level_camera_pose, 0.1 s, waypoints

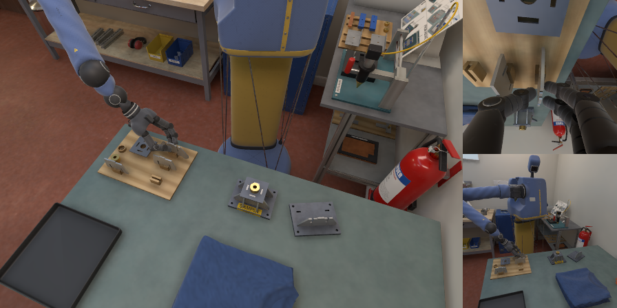R -248 863 664, 58 79 -18, 35 -4 94, 12, tips 0 -18 176, 15 16 178, -15 16 178. Camera 941, 0 81 58, 100 0 0
R438716416558579482535496594012t500500500i500500500m500500500

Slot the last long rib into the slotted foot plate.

R438716416559579482534496594006t500503500i500497500m500497500
